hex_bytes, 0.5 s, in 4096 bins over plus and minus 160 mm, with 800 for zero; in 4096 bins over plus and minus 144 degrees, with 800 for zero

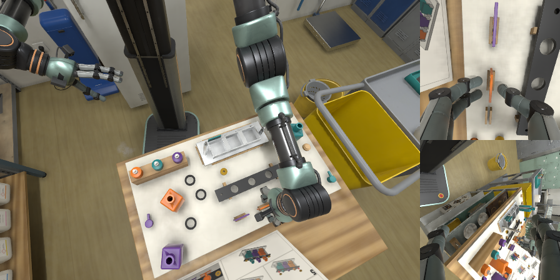R -292 496 374, 76 65 6, 65 -76 1, 126, tips 0 -75 146, 12 74 147, -12 74 147. L 217 633 34, 0 100 1, -38 0 92, 23, tips 0 20 145, 12 -20 146, -12 -20 146. Base. Camera 692, 5 92 38, 100 -5 0

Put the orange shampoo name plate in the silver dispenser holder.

8008008008008008000008008008008008008008008008007FF802833800800800D978007CC800800834801800834801800800800
